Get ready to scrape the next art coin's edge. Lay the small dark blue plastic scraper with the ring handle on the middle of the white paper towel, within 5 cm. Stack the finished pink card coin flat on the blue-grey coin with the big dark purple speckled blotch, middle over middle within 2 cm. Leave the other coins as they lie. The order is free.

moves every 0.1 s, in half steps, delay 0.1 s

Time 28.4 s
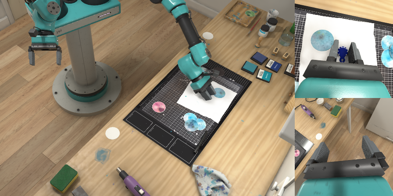C553 R408727459506557418400500493093 L590785468562562452439500421030

hold
hold
L500500500500500500515
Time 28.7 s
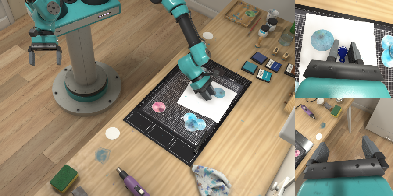C553 R408727459506557418400500493093 L590785468562562452439500421030

L500500500500500500508
hold
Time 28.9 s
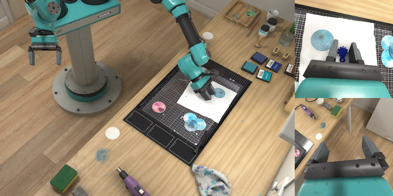C553 R408727459506557418400500493093 L590785468562562452439500421038

hold
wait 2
L500484500
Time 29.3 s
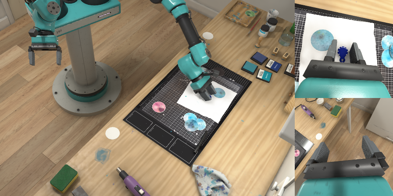C553 R408727459506557418400500493093 L590785468562562452439500421038

L496466499500502500504
L472454497498506499500
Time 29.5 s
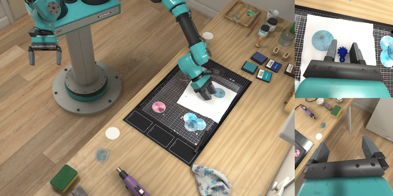C553 R408727459506557418400500493093 L589780468561562451438500422042

L446456493497510498514
L419460488495514496500
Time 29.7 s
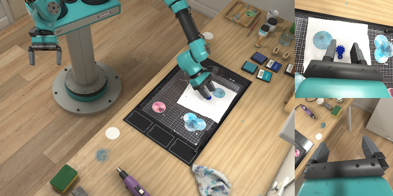C553 R408727459506557418400500493093 L582775467560560447434499425053

L403474486495518496515
L393484486495522496500
